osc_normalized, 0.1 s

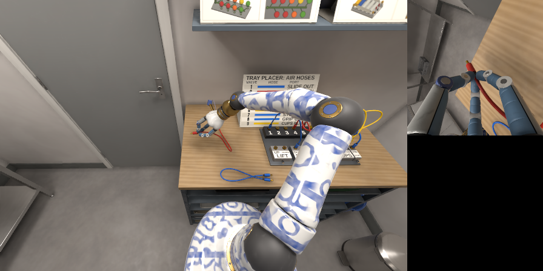R 547 166 136, 5 62 -79, -6 -78 -62, 5, tips 0 -9 147, 9 5 147, -10 6 148. Base. Head 0 50. Camera 17 151 736, 64 0 -77, 0 -100 0

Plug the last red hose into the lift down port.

[0.000, 0.000, 0.000, 0.000, 0.000, 0.000, 1.00, 0.000, -0.006, -0.005, 0.000, 0.000, 0.000, 0.000, 0.000, 0.000, 0.000, 0.000, 0.000, 0.000, 0.000]
